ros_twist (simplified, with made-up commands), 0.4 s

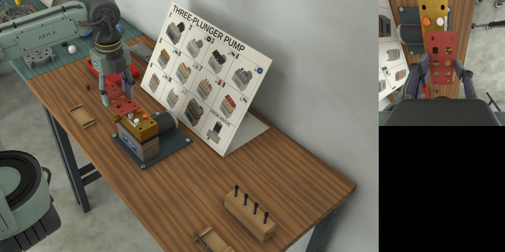R 557 291 168, 0 0 -100, -100 -7 0, 55. Base. Camera 258 -492 826, 41 60 -69, 82 -57 -1

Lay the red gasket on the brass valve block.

twist: {linear: {x: 0.041, y: -0.101, z: -0.006}, angular: {x: 0.00, y: 0.00, z: 0.00}}
gripper: {position: 0.045}
cmd_vel: {linear: {x: 0.000, y: 0.000}, angular: {z: 0.000}}
